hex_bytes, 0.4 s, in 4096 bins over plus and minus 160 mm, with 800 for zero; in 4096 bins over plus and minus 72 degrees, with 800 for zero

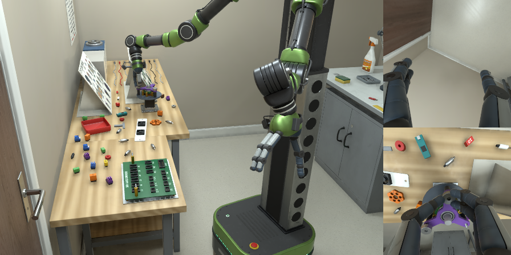R -293 704 2004, -1 100 7, -31 -7 95, 9, tips 0 -13 144, 12 14 146, -12 13 145. L 231 514 827, -15 88 -46, 87 33 35, 126, tips 0 75 145, 12 -74 147, -12 -74 147. Base. Camera 1654, 0 43 90, 100 -1 0

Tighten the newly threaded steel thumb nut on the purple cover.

80A80C7FF8047DEA27FFF8007A883280083482680083481B800800800800800800000800800800800800800800800800800800800
